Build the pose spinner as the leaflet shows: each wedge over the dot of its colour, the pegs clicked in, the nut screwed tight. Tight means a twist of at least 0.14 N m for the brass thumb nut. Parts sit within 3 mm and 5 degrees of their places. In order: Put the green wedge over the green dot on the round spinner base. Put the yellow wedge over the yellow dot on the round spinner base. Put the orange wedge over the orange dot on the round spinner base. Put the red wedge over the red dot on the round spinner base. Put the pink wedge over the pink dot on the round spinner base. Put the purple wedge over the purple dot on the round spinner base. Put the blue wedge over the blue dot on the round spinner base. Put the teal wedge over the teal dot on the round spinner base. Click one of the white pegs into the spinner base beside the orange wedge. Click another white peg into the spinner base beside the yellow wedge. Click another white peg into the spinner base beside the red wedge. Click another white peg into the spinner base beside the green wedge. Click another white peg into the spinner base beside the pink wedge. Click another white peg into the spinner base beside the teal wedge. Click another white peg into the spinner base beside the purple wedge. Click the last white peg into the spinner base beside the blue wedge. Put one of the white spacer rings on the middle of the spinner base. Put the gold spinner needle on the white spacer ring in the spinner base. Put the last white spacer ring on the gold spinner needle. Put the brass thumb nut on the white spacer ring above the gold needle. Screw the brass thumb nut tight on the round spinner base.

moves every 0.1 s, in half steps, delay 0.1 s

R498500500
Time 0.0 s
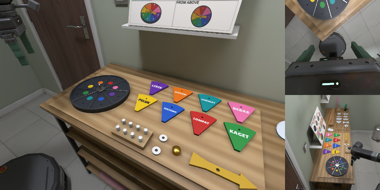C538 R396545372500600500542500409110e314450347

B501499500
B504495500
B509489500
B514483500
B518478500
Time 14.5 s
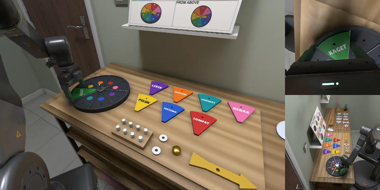C538 R415600392499600500514500599104e420472330

R535454498500528500506
R559456495500550500500
R578464491500566500500
R595478488500578498500
R603492488500584498500
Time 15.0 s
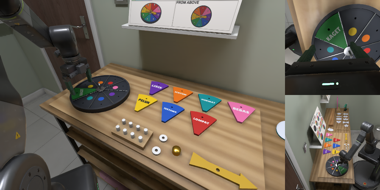C538 R426590391499600500546500589110e428466325

R605504487500586500500
R606510485500586500500
R605510487500586500500
R607512487498584498500
R609514489498584498500
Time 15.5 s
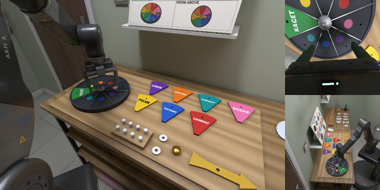C538 R454591388500600501596500530110e441465325

R609514489500586500500
R607514487500586500500
R603516486500584498500
R595520486500580498500
R585522486500572500500
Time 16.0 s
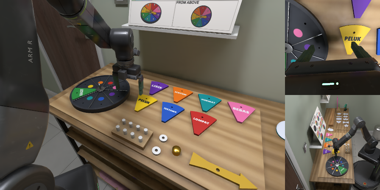C538 R482595385500600500588500453110e455468328

R564522490500554500500
R541518493500534498500
R519510496500516498500
hold
hold
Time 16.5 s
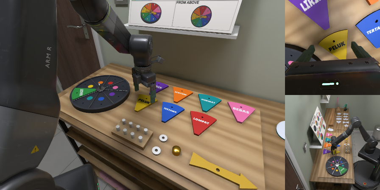C538 R497600384500600500560500420110e464472331

hold
hold
hold
R497498497
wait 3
R500508498
R500516498
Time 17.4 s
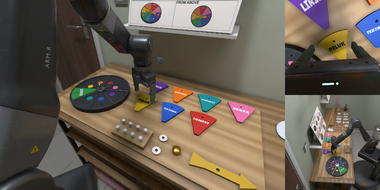C538 R497600384500600500560500420110e463472331

R500524498
R498524498
R498516500
R500506500
R500500498
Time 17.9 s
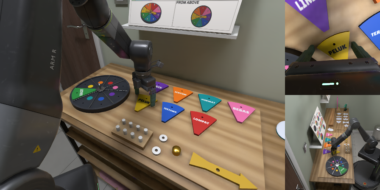C538 R497606384500600500560499420110e464475334

hold
R498498498500500500476
hold
hold
hold
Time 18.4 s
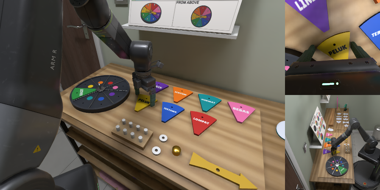C538 R497606384500600500560499420096e464475335

hold
R500498498
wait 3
R500488498
R496474499
R483456504500492500500
R463444510502480498500
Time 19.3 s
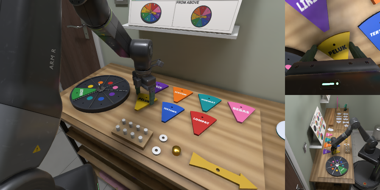C538 R497604384500600499560499420094e464474333

R434442520502464498500
R409448531502452498500
R391456537502442500500
R385462540502436500500
R382466543504436501500
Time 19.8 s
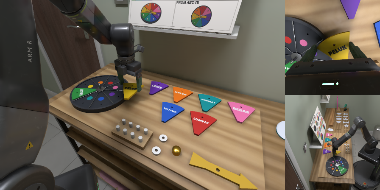C538 R478590391501600502584500446094e452467327

R381472545504436501500
R380482543503434503500
R378490542503432503500
R380492543503434503500
R382492543503434503500
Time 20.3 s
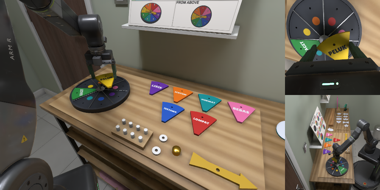C538 R446584402499600504600501504094e437467328

R388502543502438502500
R397518539502444502500
R422538528501456504500
R449550517502470502500
R476546507502486502500
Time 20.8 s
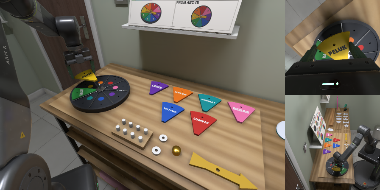C538 R418588413495600504584502555094e425475335

R490532500
R500514498502500500500
R502504498
hold
hold
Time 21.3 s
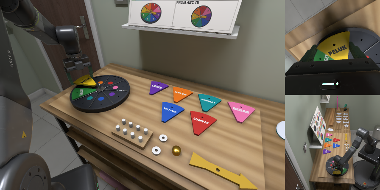C538 R415595414494600505580502560094e423478339

hold
hold
R502500498
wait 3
R500506498
R500512500
R500518500
R502516498
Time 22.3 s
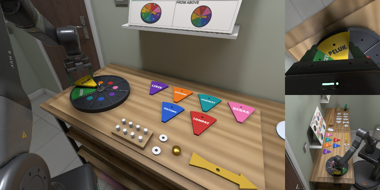C538 R415597414494600504580502560094e422479339

R505512497
R505506495
R505504495
R505502495498500498500
R505502497
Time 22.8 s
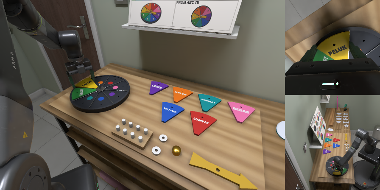C538 R416600414494600505580502560094e422480341

R503502497500500500514
R503500497500500500510
hold
hold
hold
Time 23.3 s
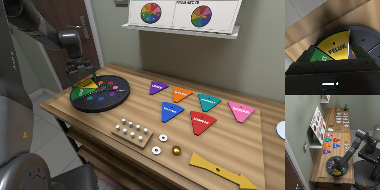C538 R416600413495600504580502560108e422480341

hold
R500500500
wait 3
R502488498
R507476497502502500500
R524462493504508501500
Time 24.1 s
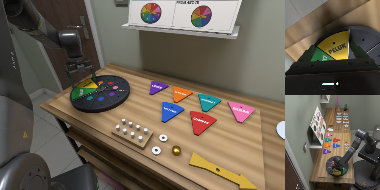C538 R416599413495600504580502560104e423480341

R549456490503518503506
R587462489505532503500
R616474487509542504500
R631482484511546505500
R635486483512548503500
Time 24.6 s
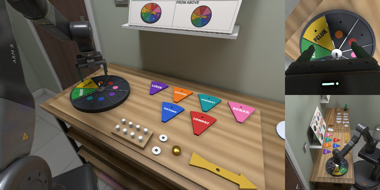C538 R437590411494599511593502538110e432473334

R636492485510550500500
R636498485510550500500
R639504484513550499500
R639508482513550497500
R639510482511550496500
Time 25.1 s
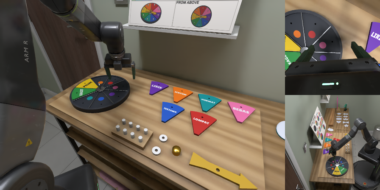C538 R473589407501597523600501493110e448469330

R641514482511548496500
R642514480512548494500
R640514478512550492500
R638514478510550492500
R636518477508548492500
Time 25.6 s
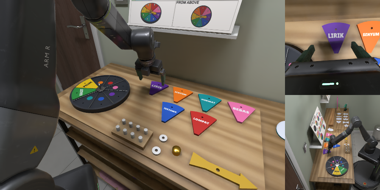C538 R511593402516594529586501450110e464471330

R634518479508548490500
R623518480508544490500
R593514486506532493500
R561510491503522495500
R530504496
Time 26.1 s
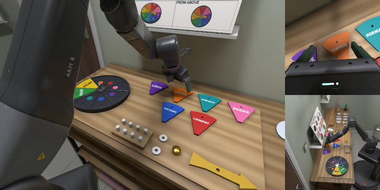C538 R541598397532591526563500422110e478479333

hold
R500498500500500498500
hold
hold
hold
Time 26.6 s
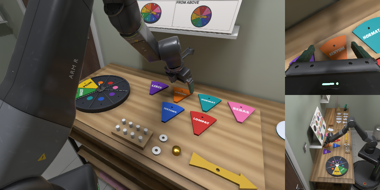C538 R544598398534591525560499420110e480480334

hold
R498498498
R497498495
hold
R498496498
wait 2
R498510498
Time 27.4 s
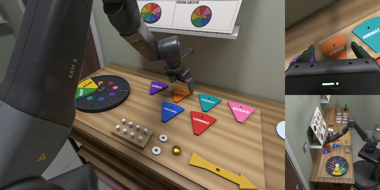C538 R543598397534591525560499420110e480480334

R498524498
R498530498
R499524496
R497514495
R498506498
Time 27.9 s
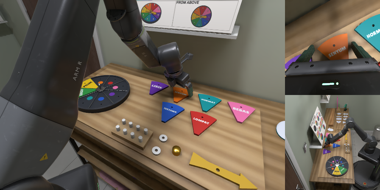C538 R543604397534591525560499420110e481483336

hold
hold
R498498498500500500476
hold
hold
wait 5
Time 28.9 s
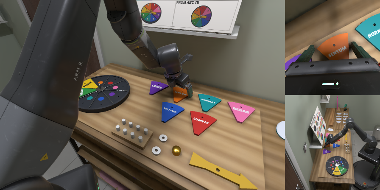C538 R543605397534591525560499420106e481483337

hold
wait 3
R498488498
R496478499
R481466504502498500500
R459460509502492500500
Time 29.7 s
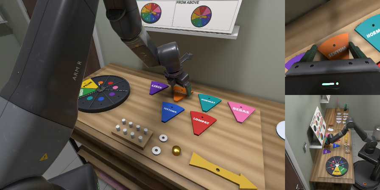C538 R543603397534591525560499420094e480482336

R428458521500486498500
R403464530500480498500
R385472536502476500500
R377476538504476501500
R375482538502474500500
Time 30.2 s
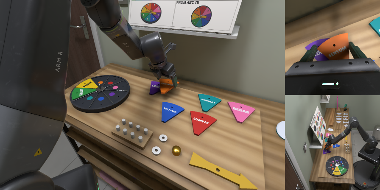C538 R523594404531590531571500429094e468475333

R375486536502474500500
R378490534504474501500
R376492532504474501500
R374496531502474500500
R375498529502474500500
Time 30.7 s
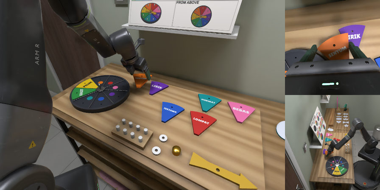C538 R490590414523589539585501448094e453471332

R376502532504474501500
R378506534504474501500
R378508534504476501500
R378508532502476500500
R383508529502476500500
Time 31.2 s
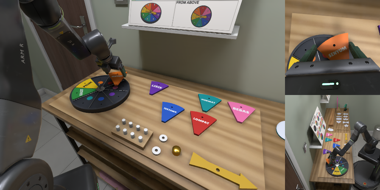C538 R457592423514588545595501469094e439472335

R394510526503478503500
R422510519503482503500
R450506513502488502500
R478504505
R494500501500498500500
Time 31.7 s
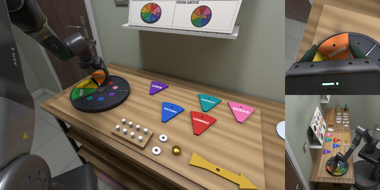C538 R432594429505587549599503486094e428476337

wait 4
R502498498
hold
R502500498
hold
hold
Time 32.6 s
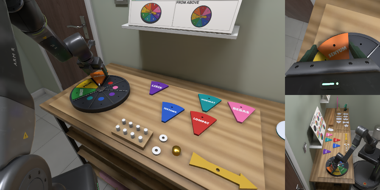C538 R432594430504587549599503487094e428476338

R502502500
R502508502
R502514502
R500516500
R501514496
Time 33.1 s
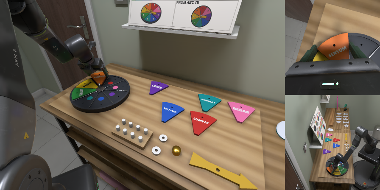C538 R432596430504587549599502487094e428477339

R502508492
R502502490498500500500
R502500492
hold
R501502496500500500514
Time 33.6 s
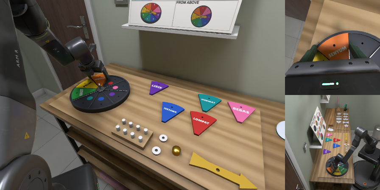C538 R432599429505588548599502486094e428478340

R501500496500500500510
hold
R500500498
hold
hold
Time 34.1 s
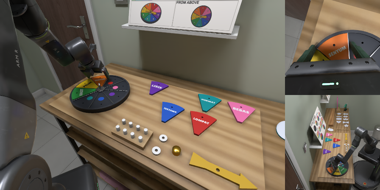C538 R432599429505588548599502486104e428478340

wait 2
R502488498
R505478495
R524466483498504500500
R548464468494510501506
R579468448491516502500
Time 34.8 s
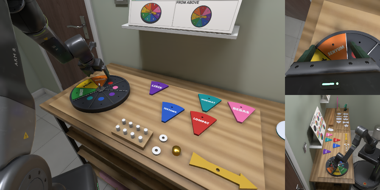C538 R434595427505588547599502485104e429476337

R605478433487520501500
R617486428487520501500
R619494426487522503500
R619500426485522503500
R619502426485522505500
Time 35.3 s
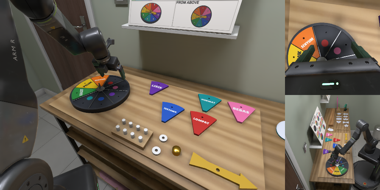C538 R461590411510592537595502469110e441468328

R618502422487522505500
R618500420487522505500
R621502418487522505500
R620504420487524505500
R616510421487524505500
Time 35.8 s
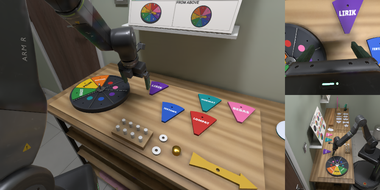C538 R492591391511597523587502451110e456465323

R612516422487522505500
R611518424488522506500
R614516423488522508500
R616516421488522508500
R617518424488522508500
